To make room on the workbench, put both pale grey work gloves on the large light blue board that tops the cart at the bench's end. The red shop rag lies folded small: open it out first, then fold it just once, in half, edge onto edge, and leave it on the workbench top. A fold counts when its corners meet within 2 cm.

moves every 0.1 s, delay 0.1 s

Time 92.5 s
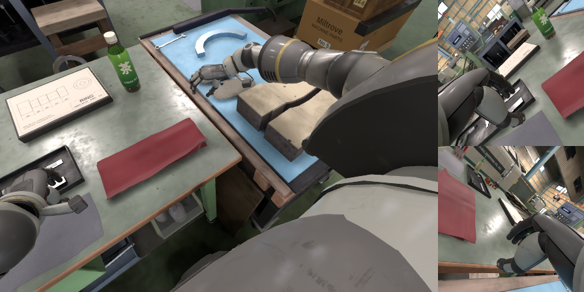C558 R484624382458591496410458491036t512515604i517564606m504564605r490564602l476566592e564564331 L416605288486597520556525421036t513485604i517436605m503436605r489436602l477434592e390573194

Re498486507
Re498487507
Re497487506
Re496487506
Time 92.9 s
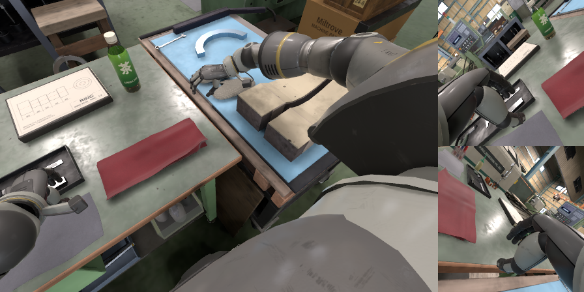C558 R484624382458591496410458491036t512515604i517564606m504564605r490564602l476566592e563558334 L416605288486597520556525421036t513485604i517436605m503436605r489436602l477434592e390573193

Re495487506
Re494487506
Re494488506
Re494488506
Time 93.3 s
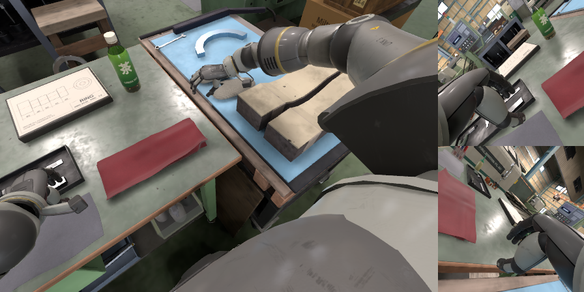C558 R484624382458591496410457491036t512515604i517564606m504564605r490564602l476566592e561552336 L416605288486597520556525421036t513485604i517436605m503436605r489436602l477434592e390573193

Re493488505 Le498497501
Re492488505
Re491488505
R500500498500501499500t500503500i500496500m500497500r500496500l500496500
